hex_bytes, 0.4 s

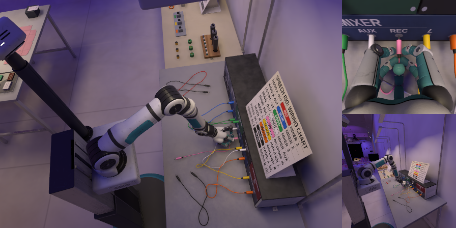R 190 1341 638, 67 74 4, -56 54 -63, 20, tips 0 -24 147, 23 -8 147, 6 6 143, 12 -17 93, -7 -3 143. Base. Camera 2225, -11 84 53, 99 13 0

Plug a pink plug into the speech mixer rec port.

85F77080F800800800E43800800800800800800800800800800800800800800800800800800
